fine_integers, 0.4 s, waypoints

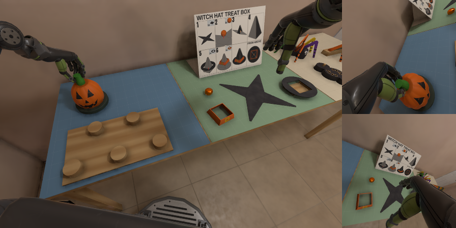R 511 -217 296, 0 0 -100, 100 0 0, 96, tips 15 -12 123, 21 106 124, 4 106 125, -13 107 122, -28 104 102. L 509 453 152, -1 0 -100, -96 29 1, 23, tips 15 -28 125, 21 -67 126, 4 -66 125, -13 -61 122, -28 -63 110. Base. Camera 96 12 516, 61 9 -79, 15 -99 0
51063,-21713,29613,-22203,-22214,25,9600,1496,-1195,12309,2111,10564,12424,395,10618,12530,-1254,10668,12163,-2815,10435,10223,50910,45265,15227,18679,-25234,-96,2325,1468,-2826,12491,2088,-6741,12581,392,-6561,12519,-1283,-6104,12159,-2791,-6280,10962,0,0,0

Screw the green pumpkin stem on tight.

51106,-21700,29589,-22201,-22217,21,9600,1493,-1193,12310,2113,10562,12425,394,10616,12531,-1256,10666,12164,-2816,10434,10224,51108,45295,15227,8021,-30337,-67,889,1405,-3503,12352,2046,-6214,12446,396,-6491,12498,-1284,-6098,12161,-2785,-6276,10964,-1,17,-1
